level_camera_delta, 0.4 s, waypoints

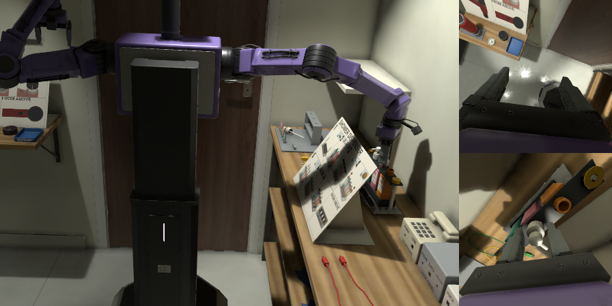R 585 672 1504, 1 100 0, -52 0 -85, 44. L -632 376 1765, -15 90 41, 97 7 21, 94. Base. Camera 828, 2 41 91, 100 -5 0

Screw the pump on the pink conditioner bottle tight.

R500506500500490500500 L500500500 B500500500
